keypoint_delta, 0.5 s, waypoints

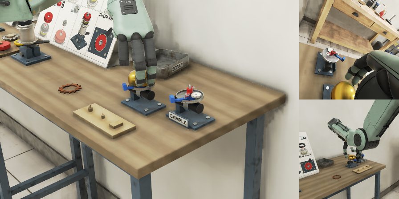R -38 400 973, 0 100 0, 19 0 -98, 66, tips 19 14 149, 31 98 150, 8 98 150, -13 48 79. Camera 484, -2 43 90, 100 5 0

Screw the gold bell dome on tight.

R500500500464499485537500517t500500500i500500500m500500500r500500500
